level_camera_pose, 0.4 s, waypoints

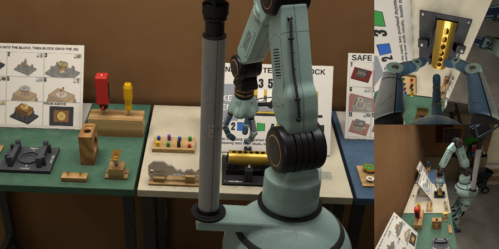R 178 1033 1598, 0 100 3, -41 3 -91, 39, tips 0 -32 146, 22 13 145, -22 13 145. Base. Camera 1163, 0 53 85, 100 -1 0
R545758649500600503459503409039t500500500i500500500m500500500 B500500500

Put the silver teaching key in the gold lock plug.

R535756647500600501423500436046t500501501i505503501m496503501
